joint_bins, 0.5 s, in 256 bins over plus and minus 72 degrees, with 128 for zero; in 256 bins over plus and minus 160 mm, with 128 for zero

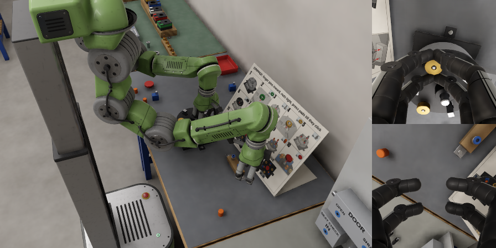R joints 30 -10 51 76 108 161 37, 425 -399 123, 0 0 -100, 76 65 0, 29, tips 18 -23 130, 18 23 131, -18 23 131, -18 -23 130. L joints -44 -14 77 40 135 127 -170, 390 -103 101, 0 0 -100, -98 -19 0, 0, tips 19 4 146, 18 -7 147, -18 -5 145, -18 6 146. Torso joints 810. Base. Camera 8 -968 1012, 24 68 -70, 94 -34 -1

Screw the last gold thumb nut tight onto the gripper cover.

128 128 128 128 128 128 128 59 128 128 128 128 128 128 128 128 128 128 128 128 128 132 115 142 122 137 210 36 127 147 133 128 104 136 128 106 136 128 149 135 128 128 128 128
